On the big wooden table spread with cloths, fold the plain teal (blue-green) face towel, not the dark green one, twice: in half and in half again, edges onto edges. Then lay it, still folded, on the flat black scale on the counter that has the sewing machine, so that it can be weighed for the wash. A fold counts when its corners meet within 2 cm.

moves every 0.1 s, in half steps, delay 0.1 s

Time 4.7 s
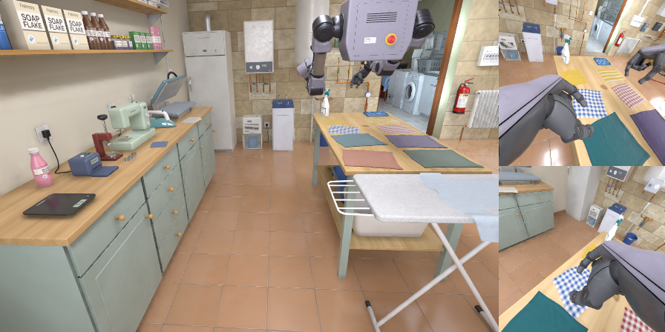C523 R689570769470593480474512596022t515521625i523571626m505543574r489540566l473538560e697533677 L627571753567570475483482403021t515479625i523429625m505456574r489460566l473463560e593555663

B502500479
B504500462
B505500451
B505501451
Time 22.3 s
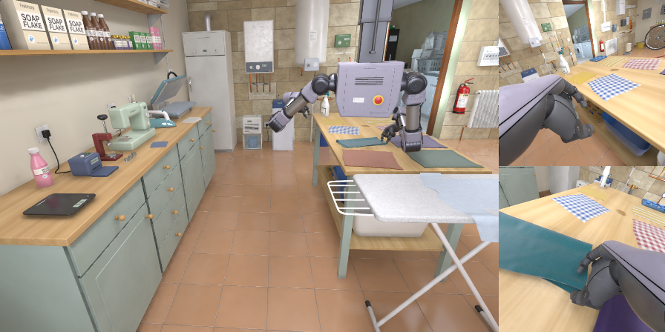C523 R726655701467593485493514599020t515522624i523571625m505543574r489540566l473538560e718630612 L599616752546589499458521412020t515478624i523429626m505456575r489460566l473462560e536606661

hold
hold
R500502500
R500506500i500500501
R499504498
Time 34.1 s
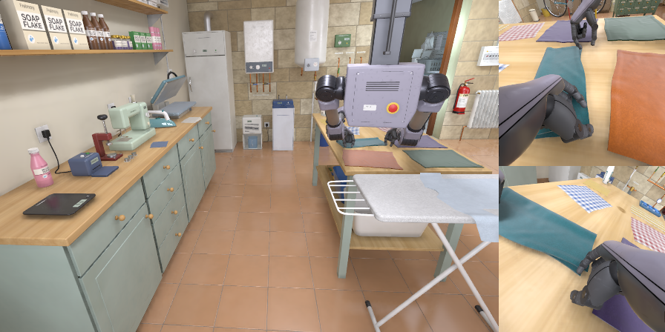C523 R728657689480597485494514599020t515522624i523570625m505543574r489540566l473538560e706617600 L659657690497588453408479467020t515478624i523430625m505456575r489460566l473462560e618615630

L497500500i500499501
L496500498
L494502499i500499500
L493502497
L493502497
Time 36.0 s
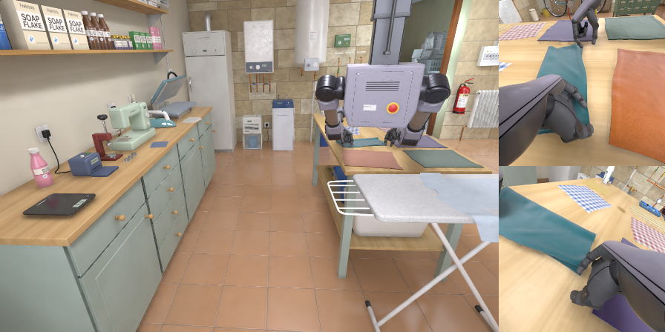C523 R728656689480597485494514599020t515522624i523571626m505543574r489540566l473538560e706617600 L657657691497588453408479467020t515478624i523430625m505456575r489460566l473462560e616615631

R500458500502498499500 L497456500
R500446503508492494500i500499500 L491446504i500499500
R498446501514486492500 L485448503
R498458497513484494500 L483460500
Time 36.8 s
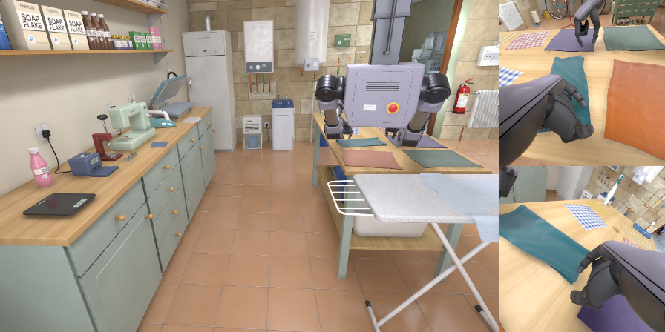C523 R727642688487599494483504599020t515522624i523571626m505543574r489540566l473538560e705617599 L654642692498588453408479466020t515478624i523429625m505456575r489460566l473462560e615614632

L500500500
hold
Rt500497501i500505501m500500504r500500501
Rt500487502i501516502m500501520r500499513l500498505
Rt500475501i502524501m500522542r500507537l500501526
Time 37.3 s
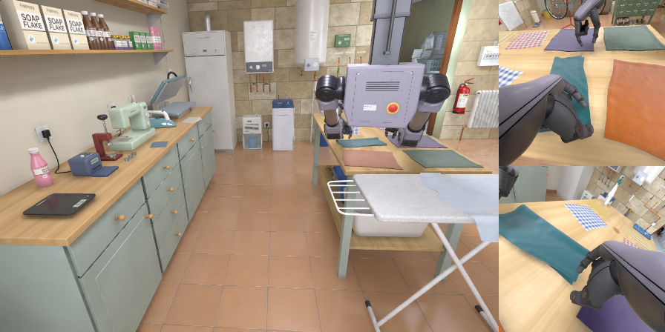C523 R728642688487599494483503598024t515520625i523574627m505543577r489540567l473537560e706617600 L654642692497588453408479467020t515478624i523429625m505456575r489460566l473462560e615614633

Rt500471498i503528497m500555544r497544553l496525546
Rm500554528r495561541l489555540
Rt500490497m500536508r496551517l488558517
Rm500518500
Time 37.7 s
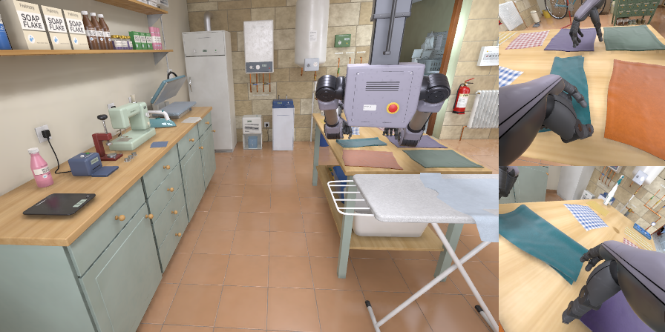C523 R728642688487599494483504598094t515490624i526604625m505594626r486587624l466575611e706617600 L654642692497588453408479467020t515478624i523429625m505456575r489460566l473462560e615614633

Rr499513498l496516494
Rr499508498l498508496
hold
Rl500502499
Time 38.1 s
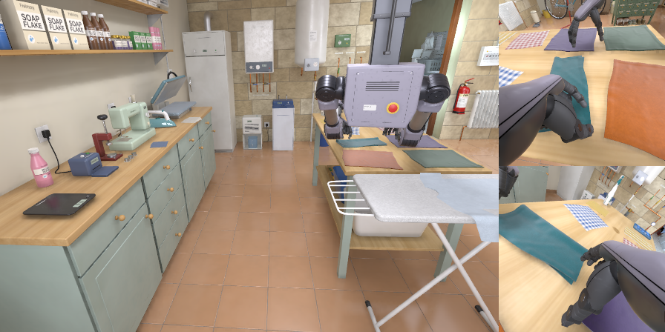C523 R728642688487599494483503598096t515488623i526605624m505606625r484606622l461601604e706617600 L654642692497588453408479467020t515478624i523429625m505456575r489460566l473462560e615614633

hold
hold
R508500490500494500500t500508502i499494501m500497500r500497500l500499501 L483492504503494498500
R517500476500486500500t500512502i499490501m500494500r501493500l501496502 L465482510505488494500
R526500460499480498500t500514501i499488501m500491500r501491500l501494503 L448476512506480491500
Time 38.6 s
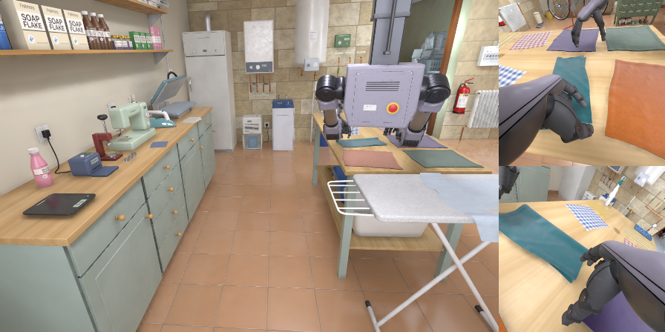C523 R729642687488599494480503598096t515492624i526601625m505605625r484604621l460602603e707617599 L651641692500589454409481463020t515478624i523429625m505456575r489460566l473462560e614615632

R533500450499474496500t500512500i499489500m500490500r501490500l502493504 L435470516508474490500
R537498445500472497500t500510500i499490500m500489500r501490500 L431466519511474488500
R539498444500472497500t500510500i499490500m500489500r501489500l501494502 L429466521511472488500
R540498445499470496500i499489500m500489500r501489500l501494502 L428466519511472488500
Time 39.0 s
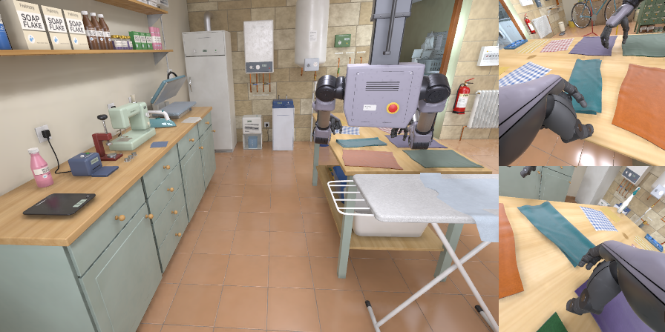C523 R737641676492599492461504592067t515507625i524587625m505592625r485591621l462593608e716619592 L638634696515591462416492446020t515478624i523429625m505456575r489460566l473462560e598620631

R539500444498470497500t500506500i500495500m500489500r501489500l501493501 L428466519511472488500
R540500442499470498500i500495500m500495500r500495500l501493500 L426466520511472488500
R539498444500472497500t500503500m500495500r500495500l501493499 L428466519510472486500
R539498444499472496500t501500500i500499500m500499500 L428466519510472486500
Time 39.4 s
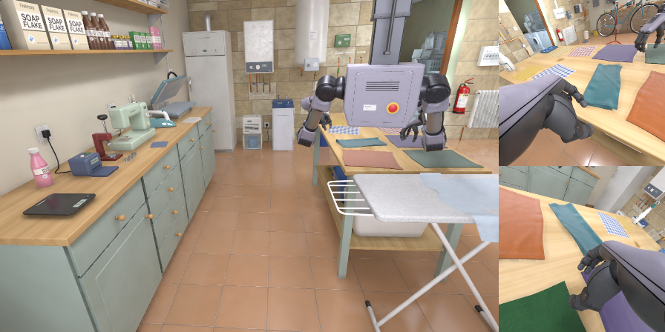C523 R746641663497600491441505581050t515515625i523578625m505581625r486580621l465581611e728619584 L622626701530592475430504429020t515478624i523429625m505456575r489460566l473462560e574621628

R539500444498472497500t500505500i500497500m500498500 L427466517511472488500
R536500447499472498500t500501500i500499500m500498500l500501500 L434468517511474488500
R534498451500474497500t500504500i500497500l500501500 L440472515509476489500
R526498464500482497500t500499500i500501500l500499500 L453478513508482490500
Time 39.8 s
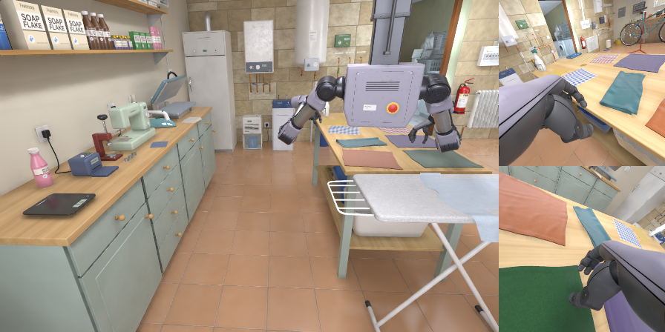C523 R754641651502600491425507566045t515517625i523576625m505578625r486578621l465579609e740616574 L607618705542590490446516417020t515478624i523429625m505456575r489460566l473462560e547613622

R517500476499488498500l500499500 L468486510505488494500
R509500489 L483492504503492498500
L496498501
hold
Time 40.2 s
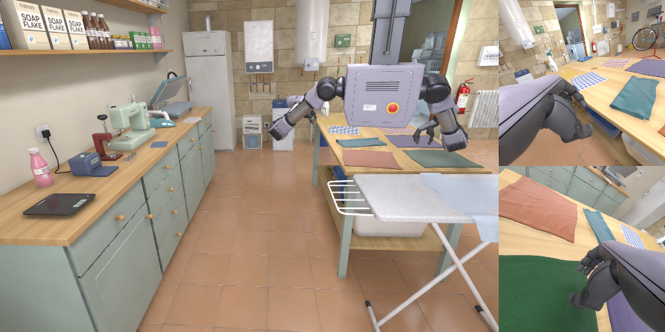C523 R757641647504600491421508560046t515517625i523577625m505578625r486578621l465578609e745614570 L602615707546589497454521414020t515478624i523429625m505456575r489460566l473462560e534606618

R500500500
hold
B500500506
B500500516
R498500501500498500500 B500500528
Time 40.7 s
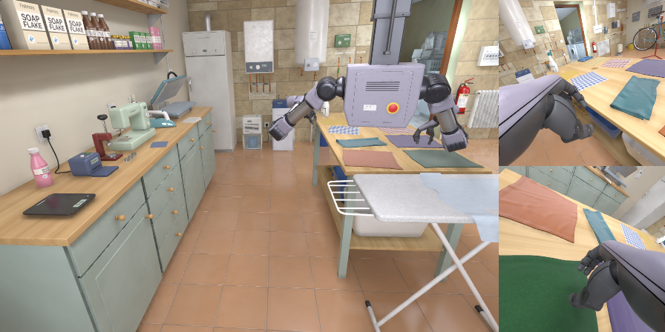C523 R757641647504600491420508560046t515517625i523577625m505578625r486578621l465578609e745614570 L601616707546589497455521413020t515478624i523429625m505456575r489460566l473462560e534606618

R498500501 B500500539
R500500500500500500500 B500500549
B500500557
B500500563
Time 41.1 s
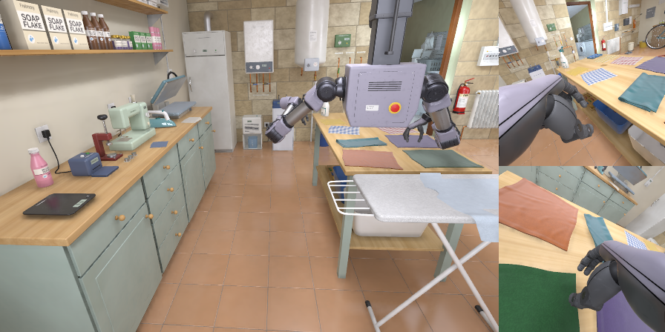C523 R746641660505599491414509550046t515517625i523577625m505578625r486578621l465578609e742614583 L584615701546589502465521409020t515478624i523429625m505456575r489460566l473462560e527606605

B500500568
B500500573
B500500576
B500500577
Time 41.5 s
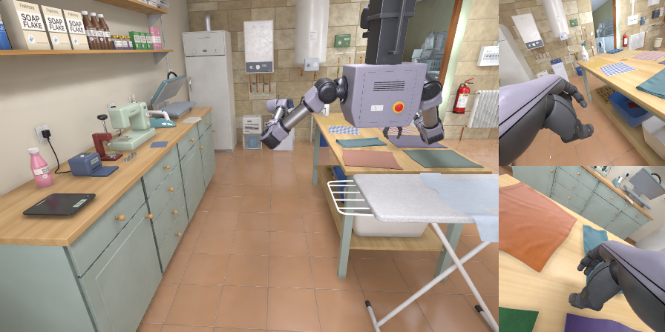C523 R723641681507599492405509531046t515517625i523577625m505578625r486578621l465578609e735614604 L556615687545589512485521403020t515478624i523429625m505456575r489460566l473462560e520606581

B500500575
R500500500 B500500573
B500500568
B500500563
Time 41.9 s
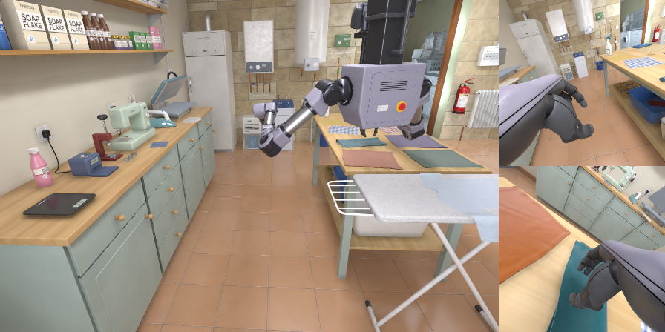C523 R692641697508599494401509508046t515517625i523577625m505578625r486578621l465578609e722614625 L528615665541589522507521402020t515478624i523429625m505456575r489460566l473462560e518606554

B500500555
B500500546
B500500536
B500500525
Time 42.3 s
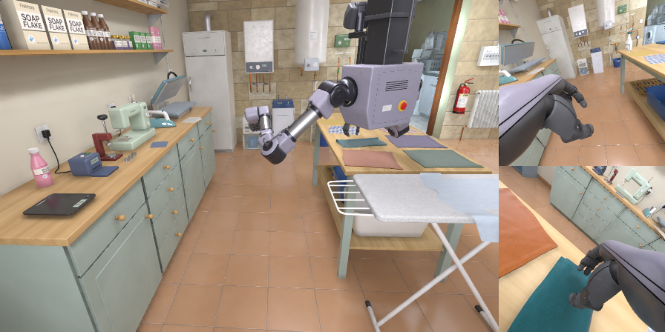C523 R667641704509599495401509491046t515517625i523577625m505578625r486578621l465578609e709614639 L511615644536589529524521405020t515478624i523429625m505456575r489460566l473462560e520606533

B500500513
hold
hold
hold
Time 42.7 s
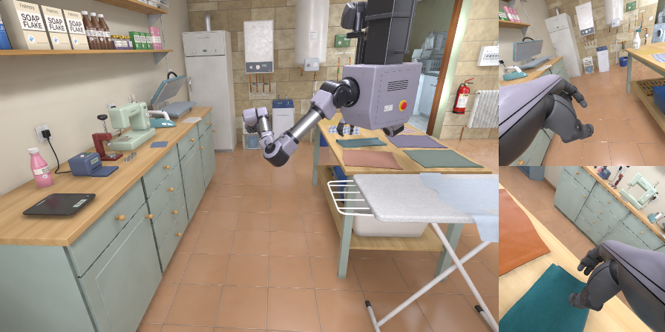C523 R660641706509599496401509486046t515517625i523577625m505578625r486578621l465578609e705614642 L507616638535589530529521406020t515478624i523429625m505456575r489460566l473462560e522606527

hold
R493518500500502500500
R487538499500504500500
R483546497500506500500
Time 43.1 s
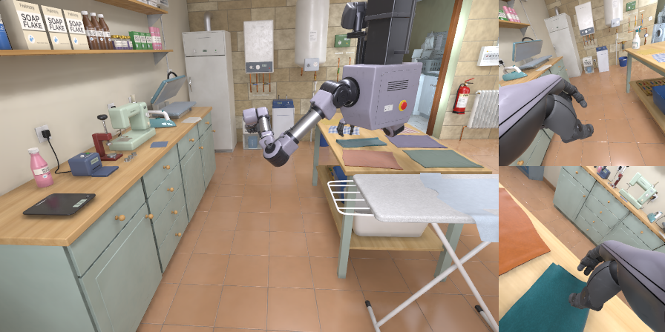C523 R660642706509599496401509487046t515517625i523577625m505578625r486578621l465578609e704615642 L507616638535589530528521406020t515478624i523429625m505456575r489460566l473462560e522606527

R484546499500506500500
R489540498500504500500
R494534499
R497530500
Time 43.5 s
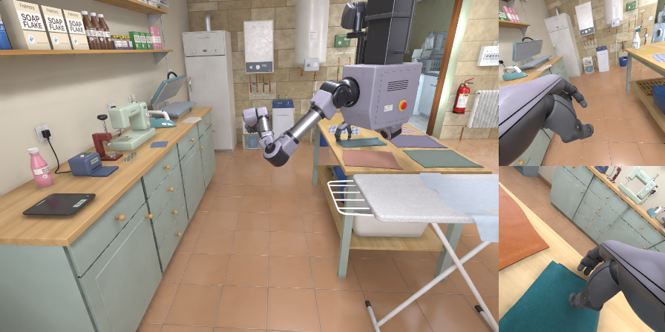C523 R656652705509599495401508491046t515517625i523577625m505578625r486578621l465578609e700618638 L507616638535589530528521406020t515478624i523429625m505456575r489460566l473462560e522606527

R500524500
R500514500
hold
hold
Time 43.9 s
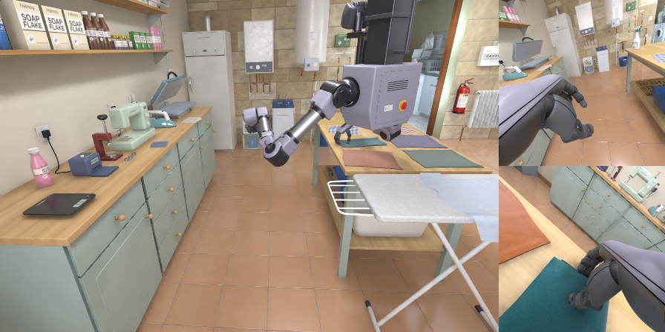C523 R656657705509600495401508491046t515516625i523577625m505577625r486578621l465578609e698619637 L507615638535589530528521406020t515478624i523429625m505456575r489460566l473462560e522606527

R504504499500500497500t500502500i500498500m500499501r500498500l500498500
R507502500t500505500i500495500m500496501r500495500l501495500
R507504500t500505500
R510504500499500496500t500505500i500495500m500495500r500495500l501495500
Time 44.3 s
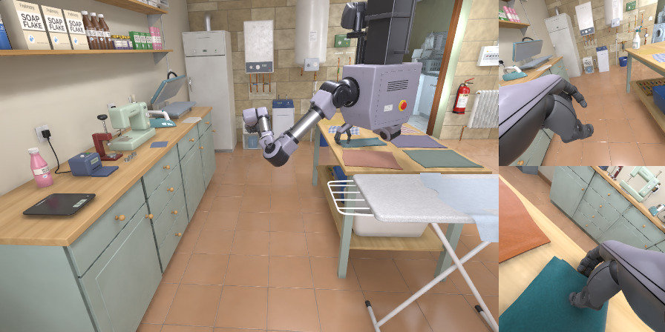C523 R657657705509599496401509491041t515519625i523574625m505575625r487575622l466575609e699619637 L507616638535589530528521406020t515478624i523429625m505456575r489460566l473462560e522606527

R509504499t500505500i500495500m500495500r500495500l501495500
R507504500499500496500t499504500i500495500m500495500r500495500l501495500
R509504499499500496500t500505500i499495500m500495500r500495500l501495500
R509502499501500494500t500505500i499495500m500496501r500495500l501495500
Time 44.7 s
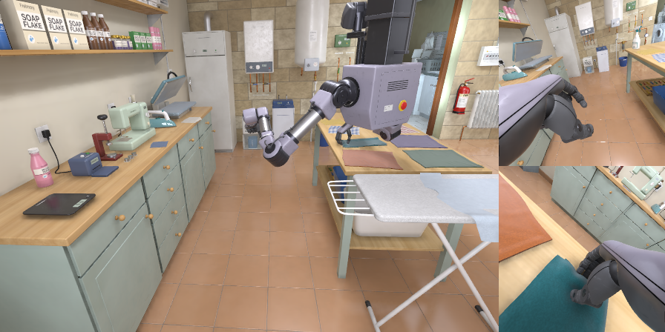C523 R658657706512599496401511491030t515524625i522568625m505569625r487569622l467569609e699619637 L507616638535589530528521406020t515478624i523429625m505456575r489460566l473462560e522606527

R509502499500500493500t500505500i499495500m500496501r500495500l501495500
R506504498500500493500t500505500i499494500m500495500r500495500l501495500
R506504498500500493500t500505500i499494500m500495500r500495500l501495500
R506502498500500493500t500505500i499494500m500495500r500495500l501495500
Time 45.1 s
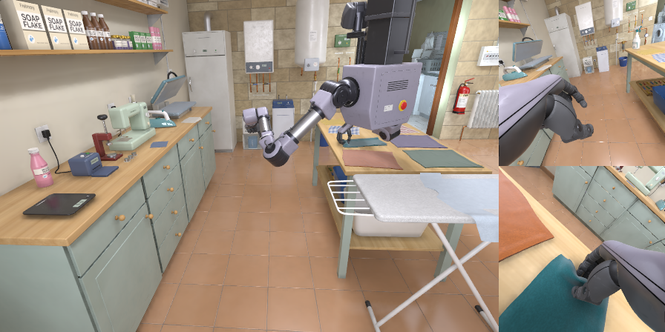C523 R659657706516599497402516491018t515530625i522562626m505563625r488563622l469562609e698619637 L507615638535589530528521406020t515478624i523429625m505456575r489460566l473462560e522606527

R504502499500500493500t500505500i499494500m500495500r500495500l501495500
Rt500506500i499493500m500495500r500495500l501495500
Rt500507499i499492499m500495500r500495500l501494500
R504504499t500508499i499491499m500494500r500495500l501494500
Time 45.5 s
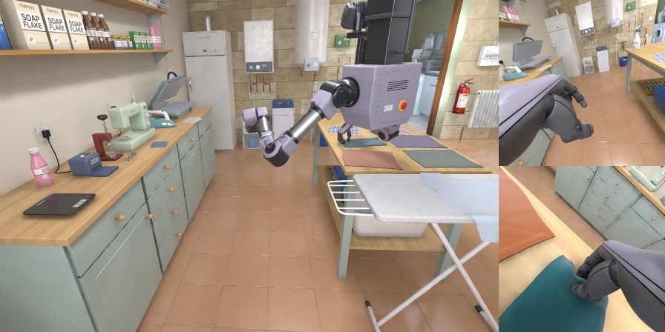C523 R660657706520598497402519491010t515533626i521557627m505558626r488557622l470556610e696620637 L507615638535589530528521406020t515478624i523429625m505456575r489460566l473462560e522606527

Rt500504499i499491498m500494500r500495500l501494500
R504500499i500496499m500493499r500495500l501495500
R513482498499500506500m500493499r501494500
R523462498500502510500m500493499
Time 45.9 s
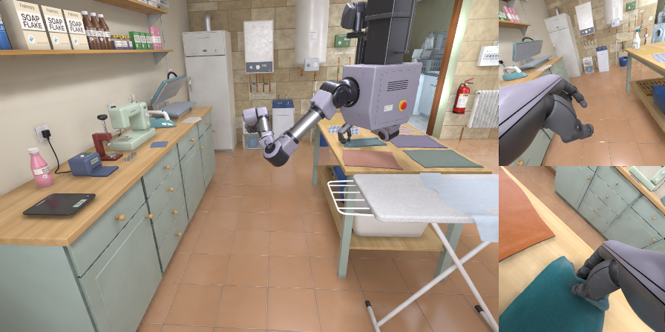C523 R660656706519598497402519491007t515532626i521553626m505553626r489551622l471549610e696620637 L507615638535589530528521406020t515478624i523429625m505456575r489460566l473462560e522606527

R536446502499502513500t500514496i499492497m500497498
R543440502499500516500t501523493i499487496m500495497
R554440501498500518500t502529490i499484494m500494496
R568446499498502521500m500493496
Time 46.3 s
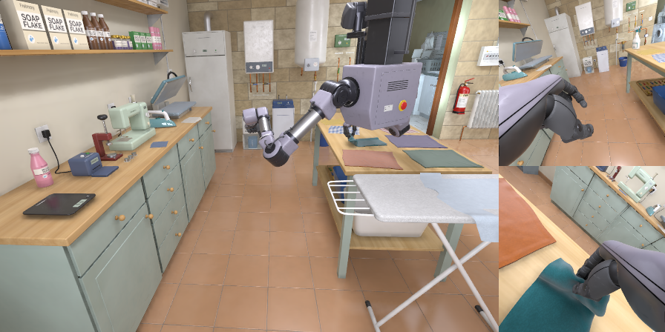C523 R668645706509600496401509491003t515534625i521553626m505552626r489547622l472548610e712614639 L507615638535589530528521406020t515478624i523429625m505456575r489460566l473462560e522606527

R583454500498502526500t503526490m500492496
R590464500497502527500t503526490i499484494
R593484500497502527500
R592506502498502528500
